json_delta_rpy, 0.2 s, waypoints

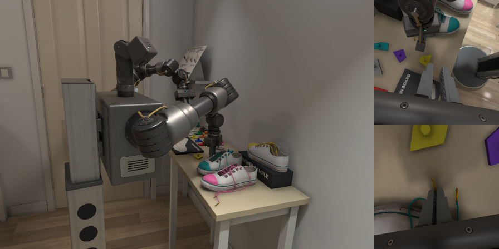R 518 83 30, -1 0 -100, 90 44 -1, 2. L 451 233 260, 3 -57 -82, -100 -5 -1, 12. Base. Camera -154 -898 507, 45 86 -25, 89 -46 4

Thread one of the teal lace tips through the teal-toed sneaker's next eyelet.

{"right": {"position": {"x": 0.7, "y": -1.9, "z": 15.8}, "rotation": {"roll": 0.0, "pitch": -0.7, "yaw": -0.5}, "grip": 0.00}, "left": {"position": {"x": 1.6, "y": -1.2, "z": -1.2}, "rotation": {"roll": 0.0, "pitch": 0.0, "yaw": -0.5}}, "base": {"forward": -0.1, "left": 0.0, "turn_left": 0.0}}
